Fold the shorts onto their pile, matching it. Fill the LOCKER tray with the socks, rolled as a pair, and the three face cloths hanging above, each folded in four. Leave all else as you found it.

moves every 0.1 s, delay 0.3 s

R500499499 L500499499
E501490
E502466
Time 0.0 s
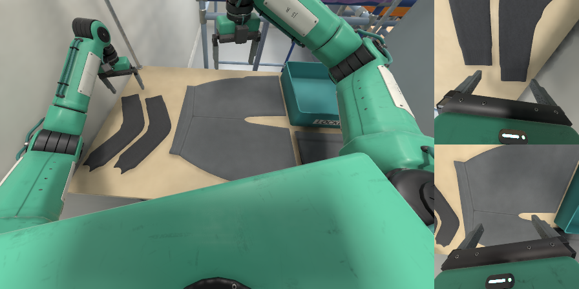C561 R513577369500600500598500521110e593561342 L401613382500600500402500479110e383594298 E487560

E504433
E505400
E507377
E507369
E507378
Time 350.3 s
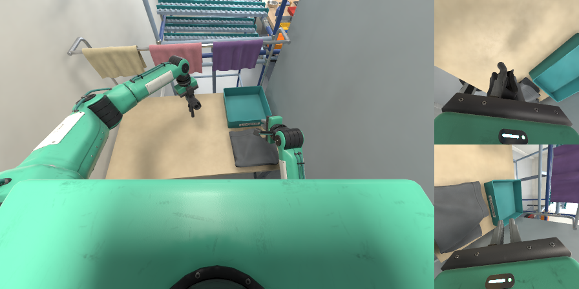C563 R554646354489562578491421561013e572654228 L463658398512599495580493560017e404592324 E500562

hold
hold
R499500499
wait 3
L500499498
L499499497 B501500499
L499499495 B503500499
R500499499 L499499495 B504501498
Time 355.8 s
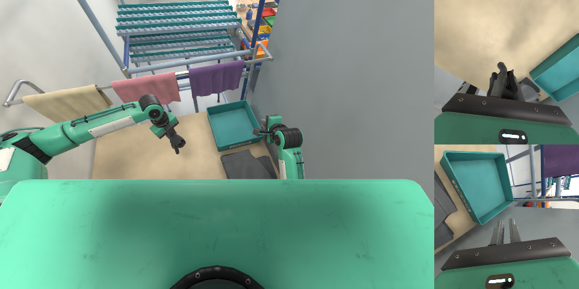C563 R554645354489562578491421561013e572654229 L445658340513599497568493573017e361594291 E500562

R501500499 L501500499
R501505499e500506502 L501505499e501507501
R501514498e500515502 L501513498e501515501
R501522498e500521501 L500521498e501521501
R500525499e500522500 L500525499e501523500
R500525499e500521500 L501525500e502524500
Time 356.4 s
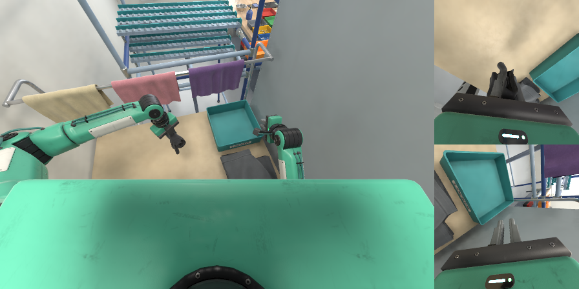C563 R554646354489562578491421561013e572654229 L445658340513599497568493573017e361595291 E500562

R501522499e500521501 L501521499e501522501
R501518499e500521503 L501517499e500520501
R501513499e500521505 L501512499e500518501
L500505499
L500500499
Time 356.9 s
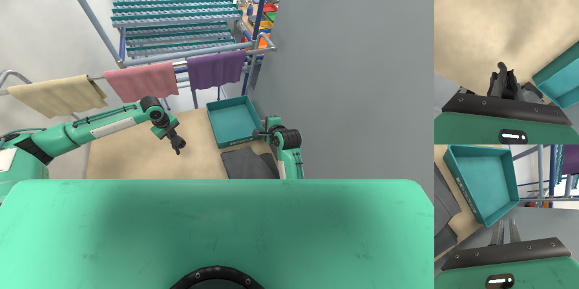C563 R554647354489562578491421561013e572655228 L445660340513599497568493573017e361596291 E500562

hold
hold
hold
hold
hold
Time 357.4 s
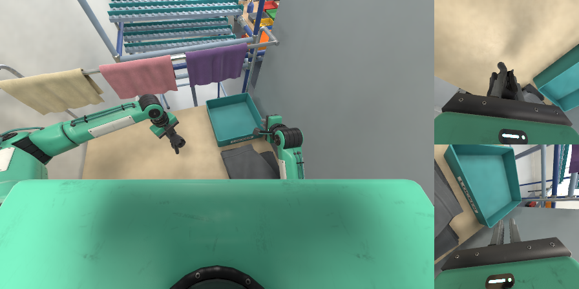C563 R554645354489562578491421561013e572654229 L445658340513599497568493573017e361594291 E500562

hold
hold
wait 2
L516498505501503502500
L531497511503506504500
L539497514503507505500
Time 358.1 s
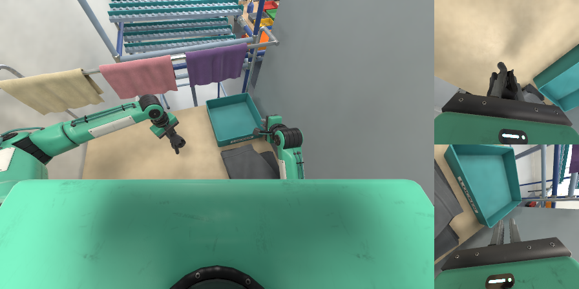C563 R554646354489562578491421561013e572654229 L445658340513599497568493573017e361594291 E500562

L539497514503507505500
L538497513503508505500
L536496512504508505500
L536497512504507505500
L537497513503507504500
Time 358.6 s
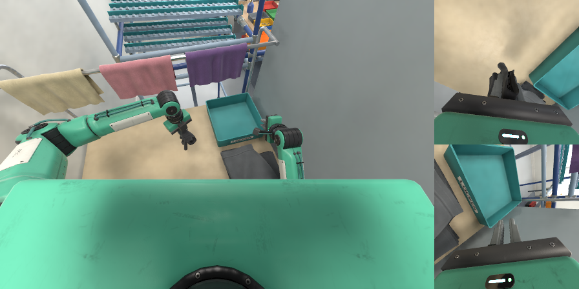C563 R554646354489562578491421561013e571654229 L460657345506600500575495566017e374598303 E500562

L538500514502507503500
L538503514503508502500
L537504513503508501500
L537504512503507501506
L538504512502507501500
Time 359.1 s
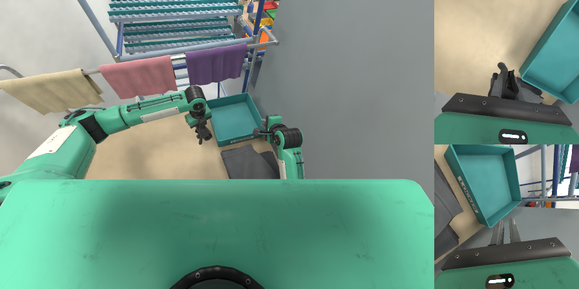C563 R554646354489562578491421561013e571654229 L480656353498600505584499555017e394600316 E500562

L538504513502508501500
L537504513503508501500
L537504512503507501500
L537504512503507501500
L536505513502508500500
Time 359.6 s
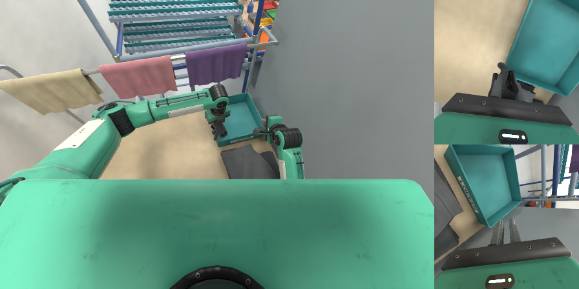C563 R554646354489562578491421561013e571654229 L500659360497600509591499542017e415600323 E500562

L529513516500507500500
L522522518497505499500
L518527519496504499500
L516526519496504499500
L510525518497503499500
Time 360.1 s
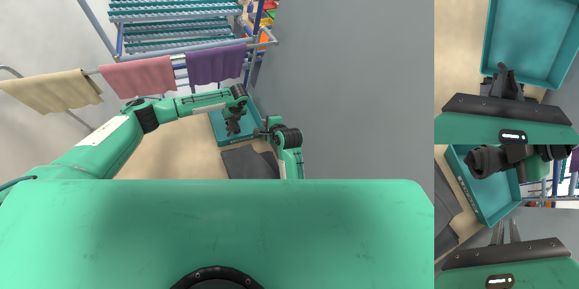C563 R554646354489562578492421561013e571654229 L518663367497599512595499531017e436600326 E500562

L505525516497501498500
L502525515497500498500
L501523514497500499500
L500514508
hold
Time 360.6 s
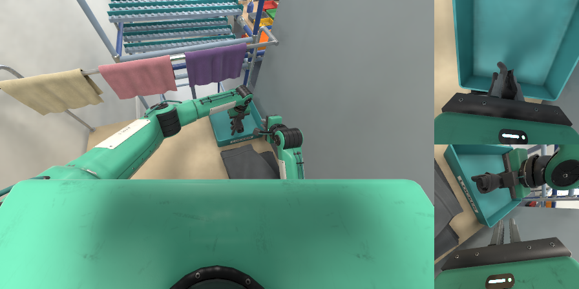C563 R554646354489562578492421561013e571654229 L527677377498600505597501525017e454602323 E500562

L497500499
hold
L498499499
hold
hold
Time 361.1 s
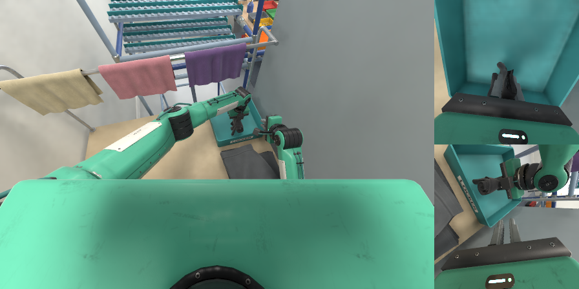C563 R554646354488562578492421561013e571654229 L528685382499600502597500525017e463602320 E500562

hold
L498504498499501499500
L496510498
L494511496499500500500
L492509495
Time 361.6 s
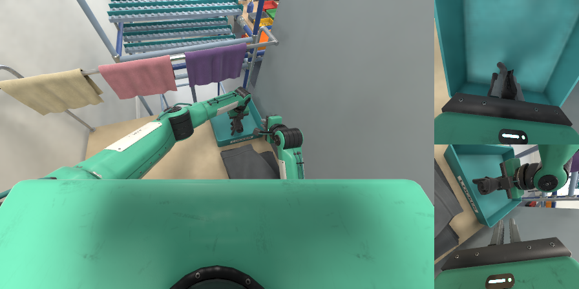C563 R554646354488562578492421561013e571654229 L528685382499600502597500525017e464602320 E500562

L489508496
L489508497
L489507497
L490507496
L490507496
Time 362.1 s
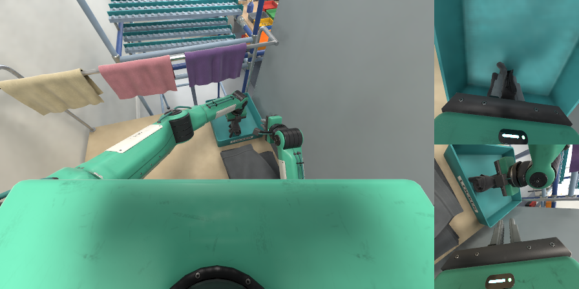C563 R554646354488562578492421561013e571654229 L525691381499600500597501525017e463604319 E500562

L490507496
L490506496
L490506496
L490506496
L490507496e493501501
